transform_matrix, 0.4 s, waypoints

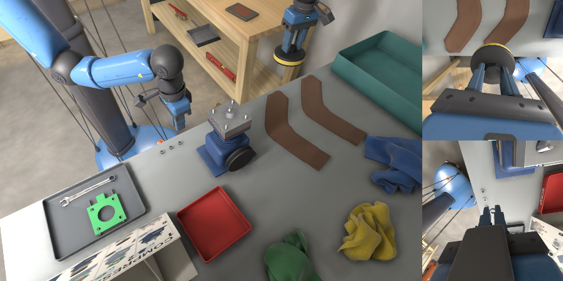R 506 -110 1016, 0 0 -100, 90 -43 0, 12. L 689 299 1107, 0 0 -100, -60 -80 0, 36. Base. Camera 827 -452 1589, -29 49 -82, 86 51 0
right matrix: 0.429 0.903 0.002 0.506 0.903 -0.429 -0.001 -0.110 0.000 0.002 -1.000 1.016; gripper: 0.012
left matrix: 0.797 -0.604 0.000 0.689 -0.604 -0.797 -0.004 0.299 0.002 0.003 -1.000 1.107; gripper: 0.036
base: 0.000 0.000 0.000

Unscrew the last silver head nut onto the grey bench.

right matrix: 0.941 0.339 0.000 0.469 0.339 -0.941 0.000 -0.146 0.000 0.000 -1.000 0.955; gripper: 0.000
left matrix: 0.797 -0.604 0.001 0.688 -0.604 -0.797 -0.004 0.298 0.003 0.002 -1.000 1.107; gripper: 0.000
